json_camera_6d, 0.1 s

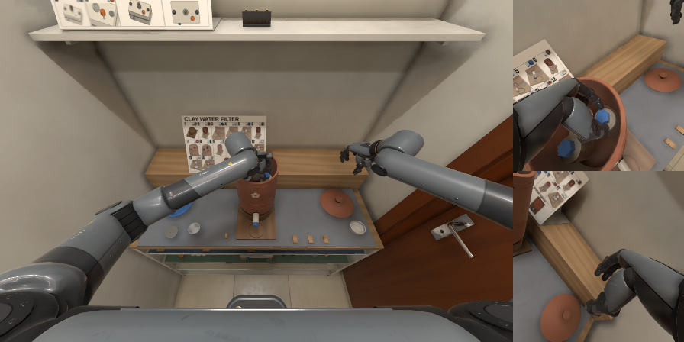R 375 -24 684, 10 60 79, -27 -75 61, 52, tips 17 12 124, 27 81 125, 6 81 124, -13 41 66. L 36 13 701, 23 78 58, -27 62 -73, 17, tips 17 -23 123, 26 -69 125, 6 -44 74, -13 -40 66. Base. Head 0 50. Camera 875, 0 -64 -77
{"right": {"position": [0.375, -0.024, 0.684], "rotation": [-0.958, 0.271, -0.088, -0.268, -0.750, 0.605], "gripper": 0.052, "thumb": [0.017, 0.012, 0.124], "index": [0.027, 0.081, 0.125], "middle": [0.006, 0.081, 0.124], "ring": [-0.013, 0.041, 0.066]}, "left": {"position": [0.036, 0.013, 0.701], "rotation": [0.933, -0.014, -0.359, -0.273, 0.621, -0.735], "gripper": 0.017, "thumb": [0.017, -0.023, 0.123], "index": [0.026, -0.069, 0.125], "middle": [0.006, -0.044, 0.074], "ring": [-0.013, -0.040, 0.066]}, "base": [0.000, 0.000, 0.000], "head": [0.000, 0.873]}

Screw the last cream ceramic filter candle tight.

{"right": {"position": [0.375, -0.024, 0.684], "rotation": [-0.958, 0.271, -0.088, -0.268, -0.750, 0.605], "gripper": 0.052, "thumb": [0.017, 0.013, 0.124], "index": [0.027, 0.081, 0.125], "middle": [0.006, 0.081, 0.124], "ring": [-0.013, 0.041, 0.066]}, "left": {"position": [0.036, 0.014, 0.701], "rotation": [0.956, -0.121, -0.268, -0.130, 0.644, -0.754], "gripper": 0.017, "thumb": [0.017, -0.023, 0.124], "index": [0.026, -0.070, 0.125], "middle": [0.006, -0.044, 0.074], "ring": [-0.013, -0.040, 0.066]}, "base": [0.000, 0.000, 0.000], "head": [0.003, 0.872]}
